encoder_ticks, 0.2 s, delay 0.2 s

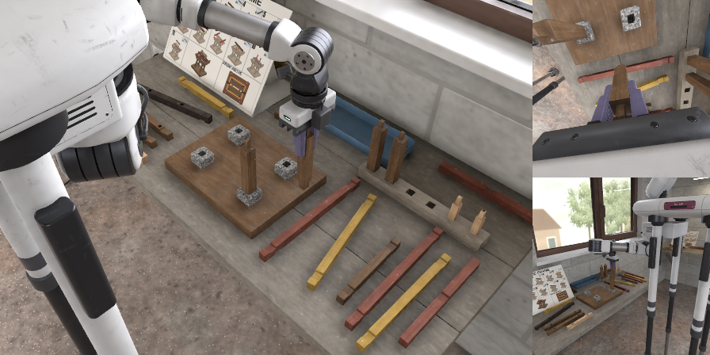R joints -57 97 97 124 88 81 23, 637 -33 205, 0 0 -100, 100 0 0, 23. Torso joints 687. Base. Camera 35 -552 925, 48 51 -72, 72 -69 -1
1399,3146,3147,3464,3053,2966,2310,23,687,0,0,2048

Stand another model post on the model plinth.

1314,3145,3156,3379,3045,2964,2481,0,687,0,0,2048
